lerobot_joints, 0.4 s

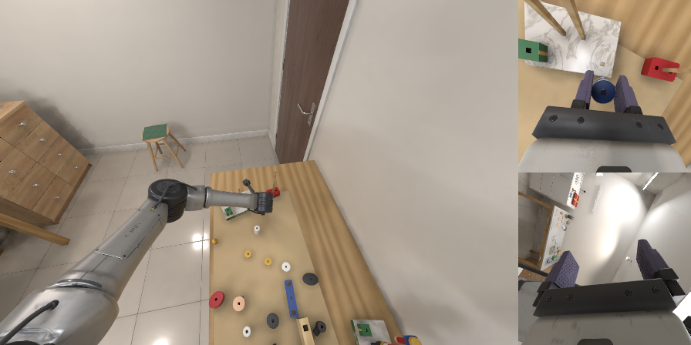R joints 139 6 9 103 143 -54 102, -157 -241 988, -85 49 -20, -41 -35 84, 94. L joints 63 28 -97 79 -142 79 117, 589 228 99, 33 41 -85, 78 -62 0, 35. Torso joints 489. Base. Head 25 51. Camera 229 33 832, 57 27 -78, 43 -90 0
{"right_j1.pos": 138.9, "right_j2.pos": 6.5, "right_j3.pos": 8.8, "right_j4.pos": 102.6, "right_j5.pos": 143.4, "right_j6.pos": -53.7, "right_j7.pos": 102.2, "right_grip.pos": 100, "left_j1.pos": 62.8, "left_j2.pos": 28.3, "left_j3.pos": -97.2, "left_j4.pos": 78.8, "left_j5.pos": -142.2, "left_j6.pos": 79.0, "left_j7.pos": 117.5, "left_grip.pos": 37, "t1.pos": 488.6, "forward.pos": 0.0, "left.pos": 0.0, "turn_left.pos": 0.0, "pan.pos": 25.3, "tilt.pos": 51.1}

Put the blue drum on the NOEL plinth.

{"right_j1.pos": 138.8, "right_j2.pos": 6.5, "right_j3.pos": 8.8, "right_j4.pos": 102.7, "right_j5.pos": 143.4, "right_j6.pos": -53.7, "right_j7.pos": 102.2, "right_grip.pos": 100, "left_j1.pos": 63.3, "left_j2.pos": 29.6, "left_j3.pos": -97.6, "left_j4.pos": 78.6, "left_j5.pos": -141.9, "left_j6.pos": 77.6, "left_j7.pos": 116.1, "left_grip.pos": 31, "t1.pos": 488.8, "forward.pos": 0.1, "left.pos": 0.1, "turn_left.pos": 0.0, "pan.pos": 25.3, "tilt.pos": 51.1}
